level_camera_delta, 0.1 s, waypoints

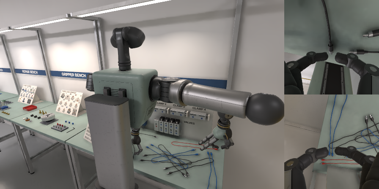R 408 575 731, 1 100 8, -99 0 14, 11, tips 0 -15 129, 23 102 130, 0 13 130, -23 102 130. L -101 758 940, -13 96 -23, 96 6 -29, 12, tips 0 16 129, 23 -103 129, 0 -14 130, -23 -102 129. Base. Camera 793, -2 31 95, 100 5 0

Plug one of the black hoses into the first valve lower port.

R499500500500500501501t500500500i500501499m500500499r500500499 L500496501500500500501t500499500i500499500m500500500r500500500 B501500500
